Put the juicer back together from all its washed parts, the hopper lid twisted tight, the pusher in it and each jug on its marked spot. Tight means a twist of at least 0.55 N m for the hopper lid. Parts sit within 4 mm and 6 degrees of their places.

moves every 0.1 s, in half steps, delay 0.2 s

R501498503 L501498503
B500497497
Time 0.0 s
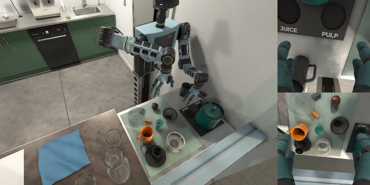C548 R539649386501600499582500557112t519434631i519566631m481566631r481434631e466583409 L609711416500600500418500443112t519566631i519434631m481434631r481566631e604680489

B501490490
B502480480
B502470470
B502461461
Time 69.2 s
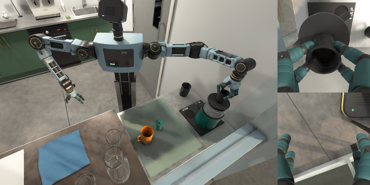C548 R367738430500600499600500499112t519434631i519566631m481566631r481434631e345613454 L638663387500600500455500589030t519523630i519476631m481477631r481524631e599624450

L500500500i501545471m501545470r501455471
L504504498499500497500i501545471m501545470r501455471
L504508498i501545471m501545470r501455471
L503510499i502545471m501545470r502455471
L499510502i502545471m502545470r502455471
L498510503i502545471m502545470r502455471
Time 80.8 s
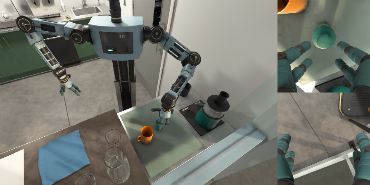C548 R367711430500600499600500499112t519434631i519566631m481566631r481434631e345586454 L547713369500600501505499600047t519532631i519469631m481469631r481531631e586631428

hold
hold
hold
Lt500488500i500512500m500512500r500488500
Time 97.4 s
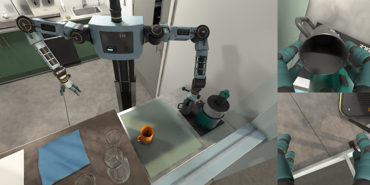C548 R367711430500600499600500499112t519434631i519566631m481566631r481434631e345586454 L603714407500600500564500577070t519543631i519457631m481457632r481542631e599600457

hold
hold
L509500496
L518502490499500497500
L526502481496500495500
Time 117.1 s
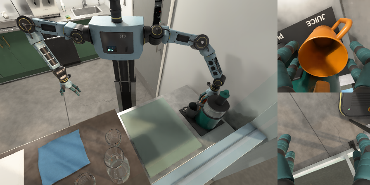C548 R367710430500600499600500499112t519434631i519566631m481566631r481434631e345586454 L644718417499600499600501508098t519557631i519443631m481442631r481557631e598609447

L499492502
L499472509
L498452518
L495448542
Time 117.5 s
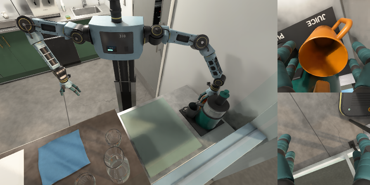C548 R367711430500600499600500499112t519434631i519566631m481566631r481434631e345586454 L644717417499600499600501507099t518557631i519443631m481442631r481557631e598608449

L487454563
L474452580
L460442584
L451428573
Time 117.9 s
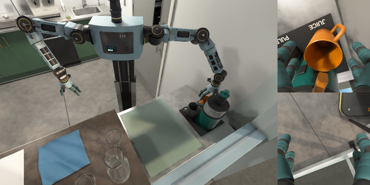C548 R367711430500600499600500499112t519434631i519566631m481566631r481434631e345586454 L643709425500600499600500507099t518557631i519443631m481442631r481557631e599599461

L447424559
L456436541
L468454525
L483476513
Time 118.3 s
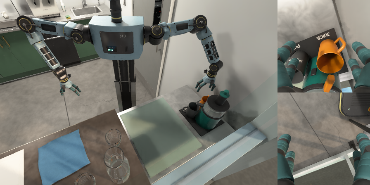C548 R367710430500600499600500499112t519434631i519566631m481566631r481434631e345586454 L635698437500600498600500507099t518557631i519443631m481443631r481557631e594587475

hold
hold
hold
hold
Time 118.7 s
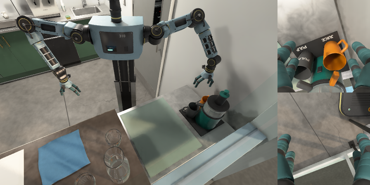C548 R367711430500600499600500499112t519434631i519566631m481566631r481434631e345586454 L632693439500600499600501507099t518557631i519443631m481443631r481557631e593585478

hold
hold
hold
hold
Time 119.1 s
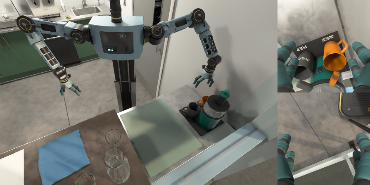C548 R367711430500600499600500499112t519434631i519566631m481566631r481434631e345586454 L632693439499600499600501508099t518557631i519443631m481443631r481557631e593585478

hold
hold
hold
hold
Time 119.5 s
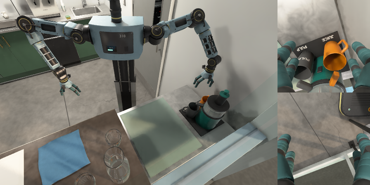C548 R367711430500600499600500499112t519434631i519566631m481566631r481434631e345586454 L632693439499600499600501507099t518557631i519443631m481443631r481557631e593585478

hold
hold
hold
hold
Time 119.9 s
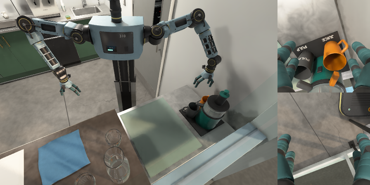C548 R367711430500600499600500499112t519434631i519566631m481566631r481434631e345586454 L632693439499600499600501507099t518557631i519443631m481443631r481557631e593585478

done
